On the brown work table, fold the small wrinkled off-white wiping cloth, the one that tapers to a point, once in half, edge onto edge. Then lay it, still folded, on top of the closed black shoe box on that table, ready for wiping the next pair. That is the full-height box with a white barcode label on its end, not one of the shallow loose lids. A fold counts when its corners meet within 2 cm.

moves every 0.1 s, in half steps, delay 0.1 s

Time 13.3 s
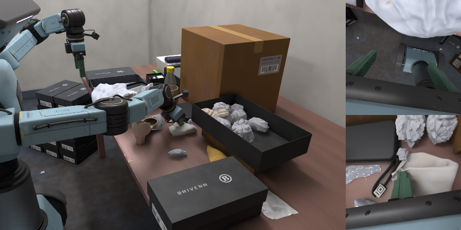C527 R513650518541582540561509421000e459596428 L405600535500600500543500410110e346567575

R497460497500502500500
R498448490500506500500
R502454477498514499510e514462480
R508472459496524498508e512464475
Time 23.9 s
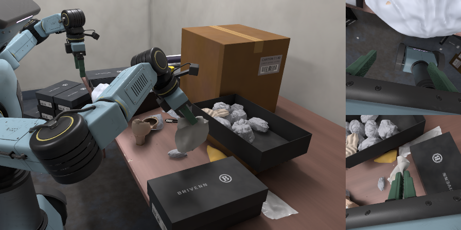C527 R519597424555581518531500405005e457570350 L405600535500600499543499410110e346568575

R522504409500496500500e465520442
R519504425
R514502449500498500500
R506502477
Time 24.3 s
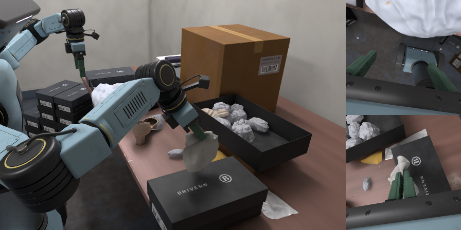C527 R523598406555581520534500406005e450574338 L405600535500600500543499410110e346567575

R502500492
hold
hold
hold
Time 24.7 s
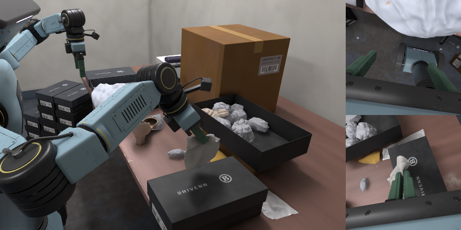C527 R523598404555581520534500406005e449575337 L405600535500600499543499410110e346568575

hold
hold
hold
hold
